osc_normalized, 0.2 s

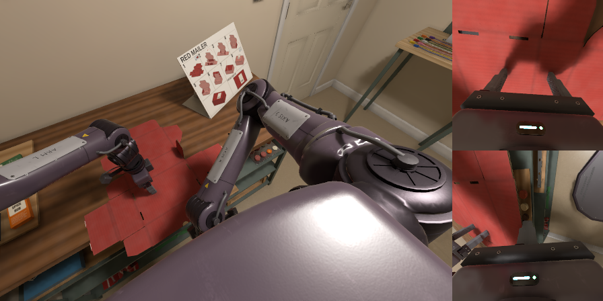R 296 -35 861, 51 14 -85, -85 -1 -52, 0. L 521 45 875, 0 0 -100, 100 2 0, 86. Base. Head -34 56. Camera 110 -40 1519, 47 -31 -83, -56 -83 0

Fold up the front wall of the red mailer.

[0.048, 0.003, 0.127, -0.002, -0.009, 0.007, 1.00, 0.000, 0.000, 0.000, 0.000, 0.000, 0.000, -0.57, 0.000, 0.000, 0.000, 0.000, 0.000]
